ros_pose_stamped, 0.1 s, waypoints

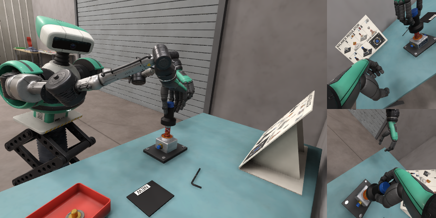R 673 -97 177, 0 0 -100, 21 98 0, 29, tips 15 25 124, 21 69 126, 4 69 125, -13 63 121, -28 65 109. L 660 175 163, 0 0 -100, -88 47 0, 45, tips 15 -17 125, 21 -76 126, 4 -76 125, -12 -76 122, -28 -79 109. Camera 849 -761 399, -27 91 -31, 95 31 7
right_pose: {position: {x: 0.6735, y: -0.0969, z: 0.1769}, orientation: {x: 0.105, y: 0.994, z: -0.001, w: 0.001}}
right_gripper: {position: 0.0286}
right_thumb: {thumb_x: 0.0152, thumb_y: 0.0254, thumb_z: 0.1239}
right_index: {index_x: 0.0210, index_y: 0.0686, index_z: 0.1257}
right_middle: {middle_x: 0.0040, middle_y: 0.0694, middle_z: 0.1254}
right_ring: {ring_x: -0.0125, ring_y: 0.0630, ring_z: 0.1213}
right_little: {little_x: -0.0279, little_y: 0.0650, little_z: 0.1094}
left_pose: {position: {x: 0.6603, y: 0.1751, z: 0.1630}, orientation: {x: -0.516, y: 0.857, z: 0.000, w: 0.000}}
left_gripper: {position: 0.0445}
left_thumb: {thumb_x: 0.0152, thumb_y: -0.0167, thumb_z: 0.1245}
left_index: {index_x: 0.0213, index_y: -0.0762, index_z: 0.1256}
left_middle: {middle_x: 0.0042, middle_y: -0.0763, middle_z: 0.1252}
left_ring: {ring_x: -0.0125, ring_y: -0.0764, ring_z: 0.1218}
left_little: {little_x: -0.0277, little_y: -0.0792, little_z: 0.1087}

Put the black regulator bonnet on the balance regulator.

right_pose: {position: {x: 0.6715, y: -0.0973, z: 0.1701}, orientation: {x: 0.110, y: 0.994, z: -0.002, w: 0.001}}
right_gripper: {position: 0.0136}
right_thumb: {thumb_x: 0.0171, thumb_y: 0.0481, thumb_z: 0.1171}
right_index: {index_x: 0.0200, index_y: 0.0534, index_z: 0.1216}
right_middle: {middle_x: 0.0046, middle_y: 0.0609, middle_z: 0.1223}
right_ring: {ring_x: -0.0126, ring_y: 0.0630, ring_z: 0.1214}
right_little: {little_x: -0.0278, little_y: 0.0649, little_z: 0.1094}
left_pose: {position: {x: 0.6596, y: 0.1745, z: 0.1630}, orientation: {x: -0.515, y: 0.857, z: 0.002, w: 0.002}}
left_gripper: {position: 0.0448}
left_thumb: {thumb_x: 0.0154, thumb_y: -0.0168, thumb_z: 0.1245}
left_index: {index_x: 0.0213, index_y: -0.0762, index_z: 0.1255}
left_ring: {ring_x: -0.0125, ring_y: -0.0765, ring_z: 0.1218}
